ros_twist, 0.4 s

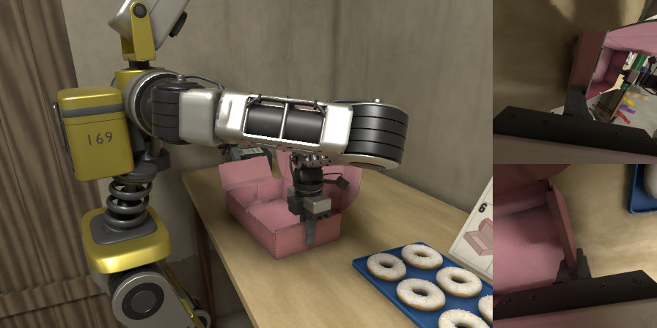R 340 -185 33, 0 1 -100, -5 -100 -1, 9. L 348 184 114, -3 -70 -72, -4 -72 70, 0. Base. Camera -119 -773 477, 43 84 -32, 88 -47 -5

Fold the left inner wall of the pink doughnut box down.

right_twist: {linear: {x: 0.000, y: 0.000, z: 0.000}, angular: {x: 0.00, y: 0.00, z: 0.00}}
right_gripper: {position: 0.000}
left_twist: {linear: {x: -0.002, y: -0.092, z: 0.044}, angular: {x: 0.33, y: -0.02, z: 0.00}}
left_gripper: {position: 0.000}
cmd_vel: {linear: {x: 0.000, y: 0.000}, angular: {z: 0.000}}
